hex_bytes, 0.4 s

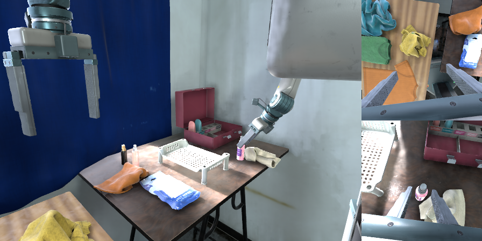R 296 377 951, -41 82 40, 70 0 71, 51. L -233 118 426, 0 100 0, 49 0 87, 128. Base. Camera 461, 0 27 96, 100 -1 0

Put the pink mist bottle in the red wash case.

7F78058D68097FF7F59A4800800800800800800000800800800
